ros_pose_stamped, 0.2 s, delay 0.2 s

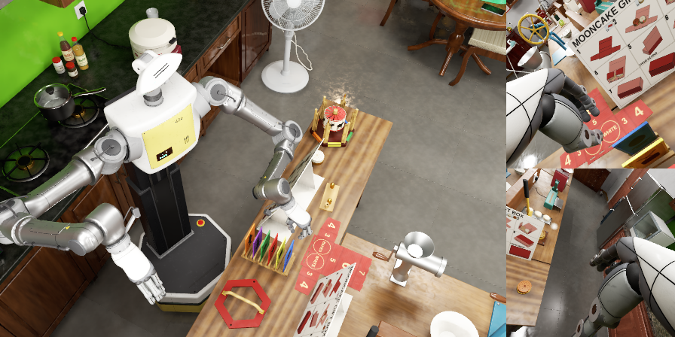R 559 -401 642, 0 0 -100, 100 0 0, 104, tips 9 -10 133, 25 112 135, 6 113 135, -11 113 131. L 616 197 257, 0 -1 -100, -96 -29 0, 21, tips 16 -32 134, 25 -69 136, 6 -69 135, -11 -43 71. Base. Camera 1154 -565 1898, -43 42 -80, 68 73 1
right_pose: {position: {x: 0.5592, y: -0.4010, z: 0.6423}, orientation: {x: -0.707, y: -0.707, z: 0.002, w: 0.001}}
right_gripper: {position: 0.1037}
right_thumb: {thumb_x: 0.0088, thumb_y: -0.0099, thumb_z: 0.1331}
right_index: {index_x: 0.0249, index_y: 0.1123, index_z: 0.1349}
right_middle: {middle_x: 0.0065, middle_y: 0.1125, middle_z: 0.1353}
right_ring: {ring_x: -0.0114, ring_y: 0.1131, ring_z: 0.1313}
left_pose: {position: {x: 0.6159, y: 0.1972, z: 0.2567}, orientation: {x: 0.803, y: -0.596, z: 0.003, w: 0.002}}
left_gripper: {position: 0.0205}
left_thumb: {thumb_x: 0.0155, thumb_y: -0.0321, thumb_z: 0.1344}
left_index: {index_x: 0.0253, index_y: -0.0689, index_z: 0.1356}
left_middle: {middle_x: 0.0064, middle_y: -0.0689, middle_z: 0.1352}
left_ring: {ring_x: -0.0107, ring_y: -0.0434, ring_z: 0.0712}
base: {forward: 0.0000, left: 0.0000, turn_left: 0.000}

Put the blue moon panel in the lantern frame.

right_pose: {position: {x: 0.5587, y: -0.4009, z: 0.6424}, orientation: {x: -0.707, y: -0.707, z: 0.002, w: 0.001}}
left_pose: {position: {x: 0.6153, y: 0.1706, z: 0.1929}, orientation: {x: 0.827, y: -0.562, z: -0.001, w: 0.000}}
left_gripper: {position: 0.0025}
left_thumb: {thumb_x: 0.0158, thumb_y: -0.0408, thumb_z: 0.1323}
left_index: {index_x: 0.0248, index_y: -0.0622, index_z: 0.1341}
left_middle: {middle_x: 0.0064, middle_y: -0.0632, middle_z: 0.1337}
left_ring: {ring_x: -0.0107, ring_y: -0.0434, ring_z: 0.0697}
